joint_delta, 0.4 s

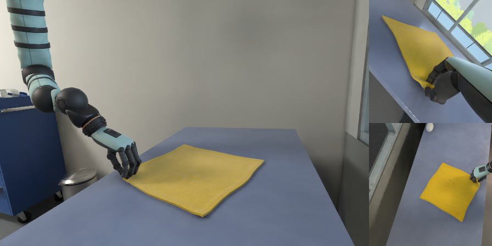R joints 31 -28 108 -39 -46 -10, 266 4 755, 0 0 -100, 97 26 0, 10, tips 16 38 121, 22 62 124, 5 65 124, -12 64 122, -32 64 110. Torso joints 353. Base. Camera 642 -439 993, -37 91 -19, 93 37 -7

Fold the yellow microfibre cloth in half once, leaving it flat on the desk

R482507495514499506490t500505499i500494499m500496500r500495500l501496500
